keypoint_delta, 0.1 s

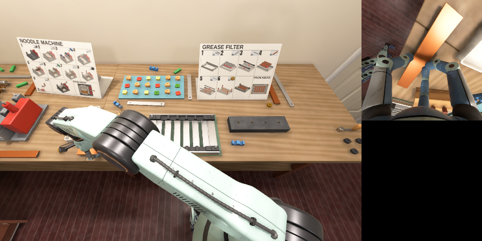R -391 678 269, 0 100 0, -2 0 100, 22, tips 0 -27 146, 4 14 139, -6 14 140. Base. Head 0 57. Camera 696, 0 84 54, 100 0 0

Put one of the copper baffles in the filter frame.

R500476500500500515500500485t500536478i482477481m520478480 B500500500
